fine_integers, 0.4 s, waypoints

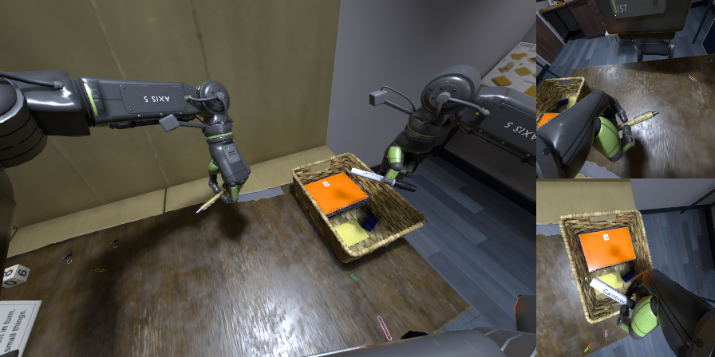R 373 -331 1002, -48 35 -81, 65 -48 -59, 3, tips 17 33 106, 19 58 108, 6 45 63, -10 43 56, -22 42 51. L 413 62 977, -6 35 -94, 73 65 19, 0, tips 18 -35 106, 19 -55 108, 6 -44 66, -10 -42 59, -22 -40 54. Base. Head -8 46. Camera 105 -13 1350, 69 -10 -72, -14 -99 0
37303,-33085,100208,-22743,-11553,3772,339,1739,3313,10629,1860,5834,10768,619,4470,6250,-1001,4324,5584,-2175,4154,5102,41308,6227,97736,-11548,-26715,-4444,0,1846,-3484,10625,1899,-5464,10798,645,-4448,6588,-979,-4152,5908,-2183,-4027,5362,0,0,0,-1390,8014

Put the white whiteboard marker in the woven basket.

37279,-33073,100223,-22753,-11563,3767,0,1731,3643,10477,1968,5186,10456,620,4472,6243,-1013,4351,5562,-2105,4068,5167,41213,6279,97820,-11586,-26634,-4505,0,1871,-3813,10451,1951,-5162,10621,645,-4458,6518,-985,-4148,5909,-2159,-4029,5373,1349,-6877,-2380,-1367,8010
